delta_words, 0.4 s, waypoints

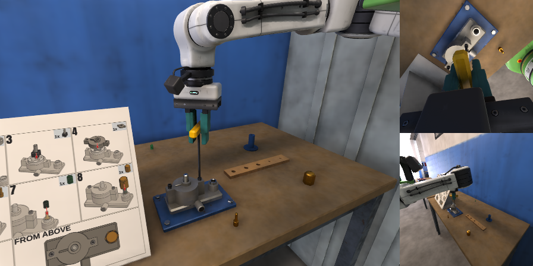R -5 178 420, 0 100 0, 96 0 -28, 20. Base. Camera 364, -1 37 93, 100 2 0

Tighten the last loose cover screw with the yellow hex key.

R up 10 ccw 5 close 20 B500500500
